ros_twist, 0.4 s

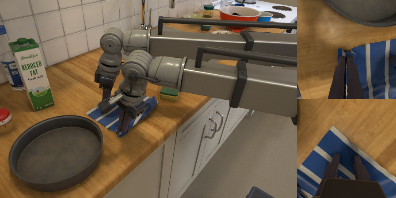R 773 370 924, 14 11 -98, 60 -80 0, 26. L 649 408 929, 27 0 -96, 96 0 27, 2. Camera 282 734 1398, 51 -62 -59, -76 -65 3

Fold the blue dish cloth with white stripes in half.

right_twist: {linear: {x: 0.000, y: 0.000, z: 0.005}, angular: {x: 0.00, y: 0.00, z: 0.00}}
right_gripper: {position: 0.026}
left_twist: {linear: {x: 0.001, y: 0.000, z: 0.006}, angular: {x: 0.00, y: 0.00, z: 0.00}}
left_gripper: {position: 0.000}
